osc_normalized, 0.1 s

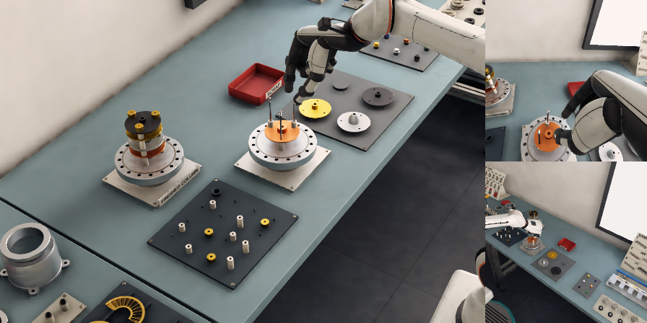R 590 -151 179, 26 34 -91, 80 -60 0, 11, tips 21 43 176, 22 89 178, 9 62 105, -14 57 93, -30 55 84. Base. Camera 3 968 1079, 41 -63 -66, -86 -51 -5

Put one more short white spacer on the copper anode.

[0.027, 0.082, 0.027, 0.004, 0.005, -0.093, 0.84, 0.000, 0.000, 0.000, 0.000, 0.000, 0.000, 0.000, 0.000, 0.000, 0.000, 0.000, 0.000, 0.000, 0.000, 0.000, 0.000, 0.000, 0.000]
